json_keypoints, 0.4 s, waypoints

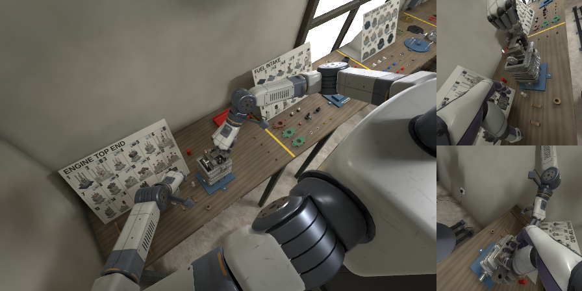R 419 73 228, -1 -2 -100, -24 97 -2, 1, tips 15 35 124, 16 57 126, 7 45 63, -10 42 56, -22 41 51. L 417 297 170, 0 0 -100, -67 74 0, 81, tips 15 2 124, 24 -95 125, 6 -95 125, -10 -40 66, -22 -39 59. Base. Camera 88 344 950, 44 -31 -84, -58 -82 0
{"right": {"points": [419.6, 75.9, 347.8, 421.3, 62.6, 228.1, 416.3, 83.1, 227.6], "thumb": [14.9, 34.8, 124.0], "index": [15.8, 57.0, 125.9], "middle": [6.8, 44.7, 63.4], "ring": [-9.9, 42.1, 56.2], "little": [-21.7, 41.4, 51.0]}, "left": {"points": [416.5, 296.3, 289.8, 382.7, 334.4, 169.9, 450.7, 259.1, 169.7], "thumb": [15.0, 1.6, 124.4], "index": [23.5, -94.8, 125.4], "middle": [6.1, -94.9, 125.4], "ring": [-10.3, -40.3, 65.9], "little": [-21.6, -39.2, 59.3]}, "base": [0.0, 0.0, 0.000]}

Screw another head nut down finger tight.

{"right": {"points": [420.5, 73.7, 346.4, 414.5, 63.9, 226.5, 425.9, 81.0, 226.3], "thumb": [17.3, 50.6, 118.8], "index": [18.7, 38.3, 118.1], "middle": [6.8, 44.7, 63.2], "ring": [-10.4, 41.7, 56.7], "little": [-21.3, 41.5, 50.9]}, "left": {"points": [417.1, 296.2, 289.4, 383.2, 334.4, 169.6, 451.3, 259.0, 169.3], "thumb": [15.1, 1.9, 124.7], "middle": [6.1, -94.7, 125.3], "ring": [-10.4, -40.3, 65.4], "little": [-20.7, -38.6, 59.5]}, "base": [0.0, -0.1, 0.000]}
